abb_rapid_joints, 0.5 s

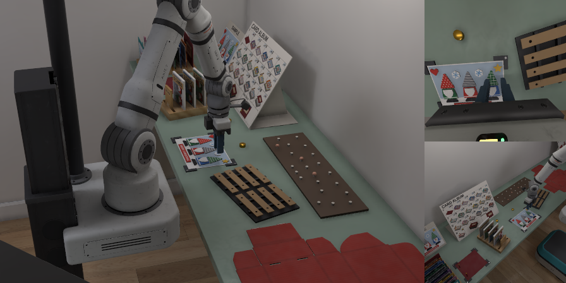R joints -42 31 122 0 26 42, 389 294 56, 1 1 -100, 0 -100 -1, 23. Torso joints 481. Base. Camera -108 -1360 1035, 24 84 -48, 96 -27 0
MoveAbsJ [-41.8,31.3,122.2,0.0,25.9,41.6], vmax, fine, tool0;
g_MoveTo 23.4;
Set_torso [481.2];
Set_base [0.0,0.0,0.0];

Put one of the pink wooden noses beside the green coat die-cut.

MoveAbsJ [-29.6,37.6,107.8,0.1,33.9,29.7], vmax, fine, tool0;
Set_base [-0.1,0.0,0.0];
